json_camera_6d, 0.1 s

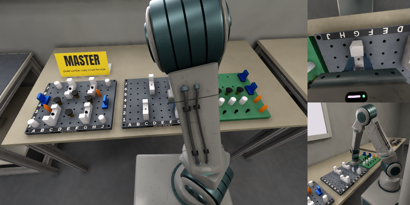R 119 26 725, 0 58 81, -100 5 -4, 26. Base. Head -1 54. Camera 644, 0 -58 -81
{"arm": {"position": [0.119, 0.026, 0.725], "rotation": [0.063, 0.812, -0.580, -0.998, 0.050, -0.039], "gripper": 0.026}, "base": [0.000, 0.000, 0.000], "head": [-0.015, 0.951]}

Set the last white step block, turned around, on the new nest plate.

{"arm": {"position": [0.119, 0.026, 0.725], "rotation": [0.063, 0.813, -0.579, -0.998, 0.050, -0.039], "gripper": 0.041}, "base": [0.000, 0.000, 0.000], "head": [-0.017, 0.949]}
